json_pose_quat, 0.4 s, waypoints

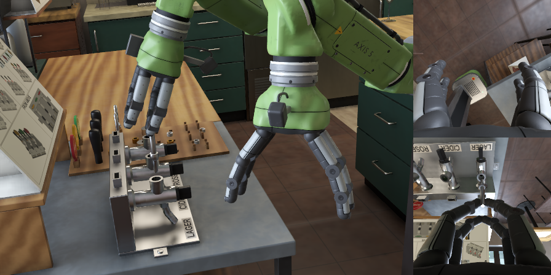R 600 145 220, 39 -1 -92, 0 100 -1, 3, tips 18 -8 147, 18 11 147, -18 5 145, -18 -6 145. L 422 361 168, 11 16 -98, 84 -54 0, 126, tips 18 74 147, 18 -74 147, -18 -74 147, -18 74 147. Base. Camera 607 924 501, -13 -92 -38, -98 17 -7
{"right": {"position": [0.600, 0.145, 0.220], "rotation": [0.198, -0.002, 0.980, -0.006], "gripper": 0.003, "thumb": [0.018, -0.008, 0.147], "index": [0.018, 0.011, 0.147], "middle": [-0.018, 0.005, 0.145], "ring": [-0.018, -0.006, 0.145]}, "left": {"position": [0.422, 0.361, 0.168], "rotation": [0.046, -0.874, -0.476, -0.086], "gripper": 0.126, "thumb": [0.018, 0.074, 0.147], "index": [0.018, -0.074, 0.147], "middle": [-0.018, -0.074, 0.147], "ring": [-0.018, 0.074, 0.147]}, "base": [0.000, 0.000, 0.000]}

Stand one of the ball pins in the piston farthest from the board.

{"right": {"position": [0.601, 0.144, 0.213], "rotation": [0.200, -0.002, 0.980, 0.004], "gripper": 0.000, "thumb": [0.018, 0.000, 0.143], "index": [0.018, -0.001, 0.142], "middle": [-0.018, -0.001, 0.142], "ring": [-0.018, 0.000, 0.142]}}
